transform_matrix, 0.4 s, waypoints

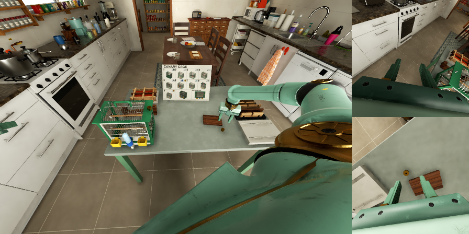R 356 -575 126, -1 0 -100, 74 67 -1, 49. L 627 330 376, 82 0 -57, 0 -100 1, 50. Base. Head -33 47. Camera 103 -43 694, 57 -36 -74, -54 -84 0
right matrix: -0.672 0.741 -0.005 0.356 0.741 0.672 -0.002 -0.575 0.002 -0.005 -1.000 0.126; gripper: 0.049
left matrix: 0.568 0.004 0.823 0.627 0.008 -1.000 0.000 0.330 0.823 0.007 -0.568 0.376; gripper: 0.050
base: 0.000 0.000 0.000
head: -0.568 0.827

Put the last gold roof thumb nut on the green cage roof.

right matrix: -0.652 0.758 -0.003 0.345 0.758 0.652 -0.003 -0.593 0.000 -0.004 -1.000 0.100
left matrix: 0.567 0.005 0.823 0.627 0.009 -1.000 0.000 0.331 0.823 0.007 -0.567 0.375
